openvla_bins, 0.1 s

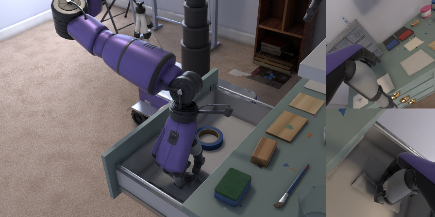R 106 229 1256, 35 57 75, -58 76 -30, 0, tips 29 69 196, 32 91 198, 12 79 110, -18 75 98, -39 73 89. L 640 -322 1375, 6 79 61, -76 -36 54, 168, tips 26 19 216, 37 -182 218, 7 -183 219, -22 -184 213, -49 -181 180. Camera 979, -6 -79 -61

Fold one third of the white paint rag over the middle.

128 129 128 127 127 129 1 128 128 128 128 128 128 128 128 128 128 128 128 128 128 128 128 128 128 128 128 128 255 128 128 128 128 128 128 128 128 128 128 128 128 128 128 128
